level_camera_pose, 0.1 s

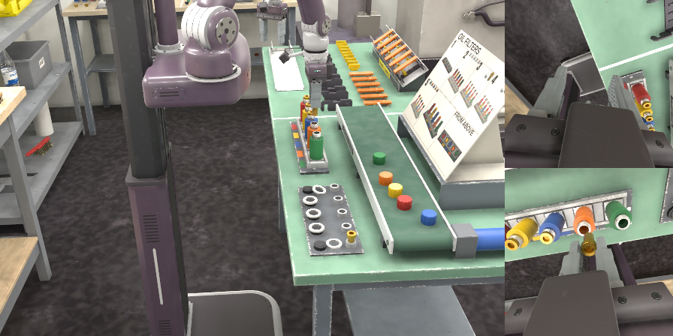R 157 643 1581, 0 100 -2, 3 -2 -100, 21. L 50 574 1998, 0 100 1, 86 0 -51, 57. Base. Camera 1683, -2 47 88, 100 4 0
R539661645500600498503498400021 L512643750500600501586500449057 B500500500

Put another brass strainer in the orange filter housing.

R539660647500600499503499400000 L512643749
